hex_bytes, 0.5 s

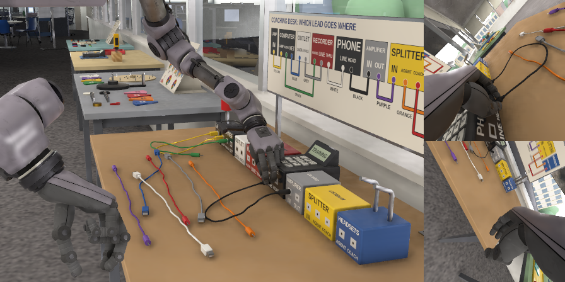R -171 362 681, 13 93 -34, 84 8 53, 29, tips 15 25 124, 22 69 125, 5 69 126, -11 40 67, -27 38 59. L 143 446 1296, 20 96 -18, -23 22 95, 6, tips 16 -36 124, 21 -58 125, 5 -56 125, -12 -43 55, -28 -40 51. Base. Camera 1291, 0 26 97, 100 0 0

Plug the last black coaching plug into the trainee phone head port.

800800800800800800B308008008008008008008008008008008008008008008007E180480480D7FC838FFF800800800800800800800800800800800800800800800800800800
